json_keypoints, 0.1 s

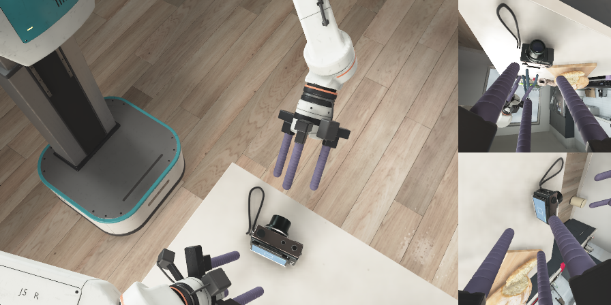R 796 -239 122, 24 60 -76, -66 68 32, 70. L 779 -21 138, 21 -76 -61, 86 44 -26, 74. Camera 866 -359 902, -26 37 -89, 82 57 -1
{"right": {"points": [766.5, -310.8, 213.9, 825.2, -269.5, 107.7, 766.0, -208.4, 136.8]}, "left": {"points": [754.1, 71.0, 211.5, 819.1, 0.3, 125.7, 738.8, -41.4, 150.4]}}

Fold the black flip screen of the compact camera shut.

{"done": true}
